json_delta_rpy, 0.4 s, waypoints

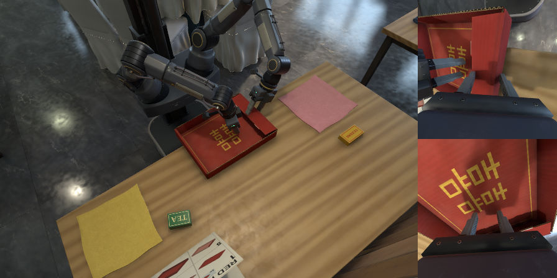R 523 38 818, 2 26 -97, -93 35 8, 43. L 515 144 834, -1 -47 -88, 2 88 -47, 56. Base. Camera 1035 -358 1706, -49 25 -83, 56 83 -8

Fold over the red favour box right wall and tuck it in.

{"right": {"position": {"x": 10.7, "y": -30.5, "z": 7.2}, "rotation": {"roll": -3.2, "pitch": 3.6, "yaw": -14.7}, "grip": 0.49}, "left": {"position": {"x": -0.4, "y": 1.2, "z": -1.9}, "rotation": {"roll": 0.3, "pitch": 0.1, "yaw": 0.0}, "grip": 0.50}, "base": {"forward": -0.1, "left": 0.1, "turn_left": 0.0}}
